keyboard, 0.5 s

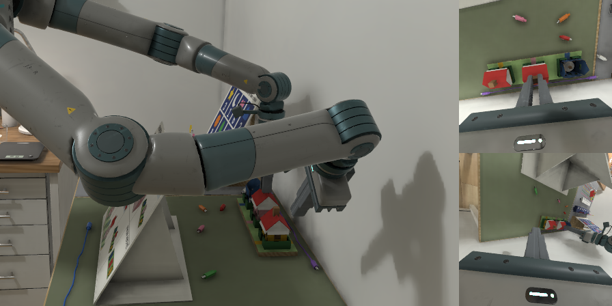R 147 391 949, -15 76 64, -17 -65 74, 0. L 119 500 1355, 0 100 0, -15 0 99, 13. Base. Camera 1412, 1 29 96, 100 -5 0

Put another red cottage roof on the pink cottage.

L> d1 f5 s1 x4
